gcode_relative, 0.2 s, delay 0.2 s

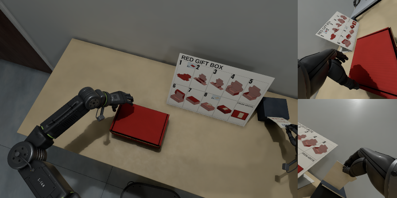R 569 -502 166, 80 29 -52, 53 6 85, 0, tips 12 36 104, 17 44 105, 3 44 105, -10 44 101, -23 40 92. L 524 231 145, 4 -7 -100, -56 82 -8, 72, tips 12 3 105, 18 -81 106, 4 -82 105, -11 -82 102, -23 -82 89. Base. Camera 220 43 1027, 38 8 -92, 21 -98 0

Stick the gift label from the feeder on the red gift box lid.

T1 G91 G1 X-3.0 Y1.2 Z3.4
